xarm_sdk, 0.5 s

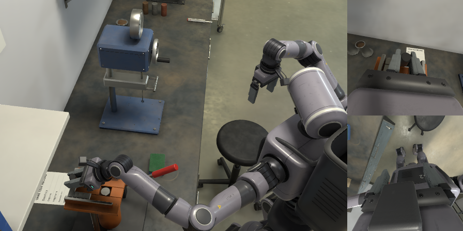R 276 41 1257, 0 0 -100, 0 -100 0, 94. L 425 779 1159, 59 59 -54, 71 -71 0, 26. Camera -284 960 2219, 51 -44 -74, -62 -78 4
right.set_servo_cartesian([275.8, 41.1, 1257.3, -180.0, 0.0, 0.1])
right.set_gripper_position(850)
left.set_servo_cartesian([424.9, 778.8, 1159.2, -179.9, -57.1, 44.9])
left.set_gripper_position(234)

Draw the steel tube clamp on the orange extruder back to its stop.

right.set_servo_cartesian([276.0, 41.1, 1257.2, -180.0, 0.0, 0.0])
left.set_servo_cartesian([428.3, 781.7, 1159.2, -179.9, -57.2, 44.9])
left.set_gripper_position(9)
